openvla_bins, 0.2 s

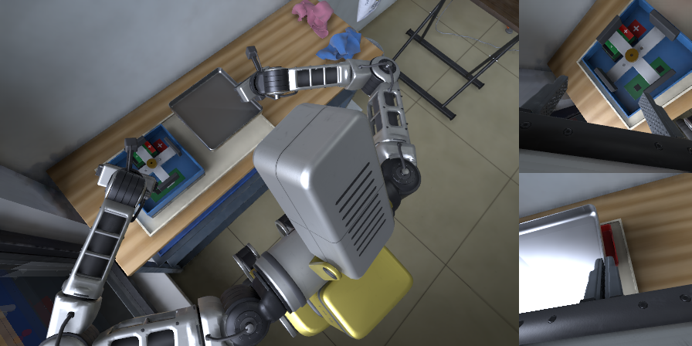R -59 -271 905, -48 -19 85, 72 -64 27, 3. L -338 6 746, -39 -12 91, 86 31 41, 104. Base. Camera 1746, 6 -33 -94

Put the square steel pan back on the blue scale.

94 155 116 128 128 128 0 127 135 117 174 131 61 249 128 128 128
